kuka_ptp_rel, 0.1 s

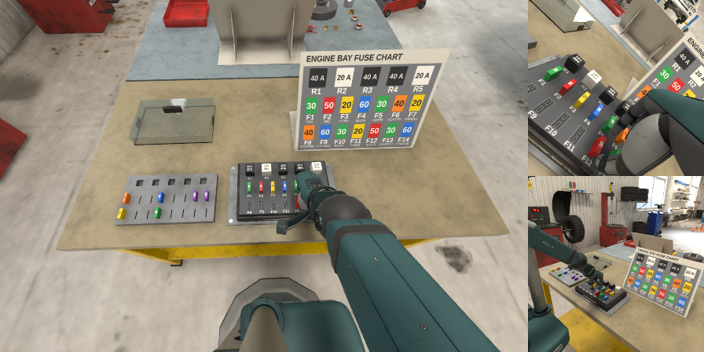R joints -90 -2 132 14 0, 47 436 101, 0 0 -100, 0 100 0, 19, tips 16 23 124, 15 71 125, 6 43 73. Torso joints 480. Base. Head 88 62. Camera -56 237 613, 2 47 -88, 100 -4 0

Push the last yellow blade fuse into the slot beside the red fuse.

GRIP(19.7)
SET_base({forward -10.1, left 0.0, turn_left 0.00})
